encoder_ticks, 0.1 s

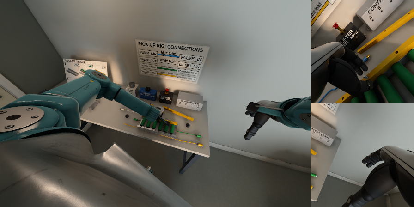R joints 70 31 -57 122 44 -108 68, 459 -114 347, 0 0 -100, 100 0 0, 96, tips 15 -12 123, 21 106 124, 4 106 125. L joints 70 47 -112 103 16 -64 108, 466 265 63, 5 3 -100, -95 -30 -5, 24, tips 14 -27 124, 21 -66 125, 4 -66 126. Torso joints 411. Base. Head 35 47. Camera 102 46 667, 56 39 -73, 57 -82 0
2845,2397,1397,3431,2544,824,2820,96,15,-12,123,21,106,124,4,106,125,2844,2583,777,3224,2229,1318,3279,24,14,-27,124,21,-66,125,4,-66,126,411,0,0,2048,2447,2583

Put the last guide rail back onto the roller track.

2846,2397,1397,3431,2544,823,2820,96,15,-12,123,21,106,124,4,106,125,2894,2591,786,3249,2280,1312,3230,25,15,-27,124,21,-66,125,4,-66,126,411,0,0,2048,2447,2583
